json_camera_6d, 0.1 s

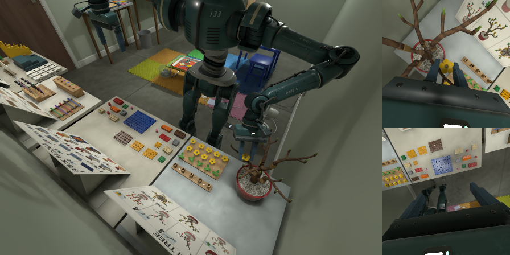R -333 -351 727, -1 65 76, -83 -42 36, 110. L 207 110 648, -5 93 37, -100 -7 4, 31. Base. Camera 779, 1 -65 -76
{"right": {"position": [-0.333, -0.351, 0.727], "rotation": [-0.556, 0.628, -0.544, -0.831, -0.425, 0.359], "gripper": 0.110}, "left": {"position": [0.207, 0.110, 0.648], "rotation": [-0.065, 0.363, -0.930, -0.997, -0.066, 0.044], "gripper": 0.031}, "base": [0.000, 0.000, 0.000]}

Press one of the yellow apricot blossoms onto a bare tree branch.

{"right": {"position": [-0.333, -0.351, 0.727], "rotation": [-0.556, 0.628, -0.544, -0.831, -0.425, 0.359], "gripper": 0.110}, "left": {"position": [0.207, 0.113, 0.653], "rotation": [-0.066, 0.363, -0.929, -0.997, -0.066, 0.045], "gripper": 0.027}, "base": [0.000, 0.000, 0.000]}
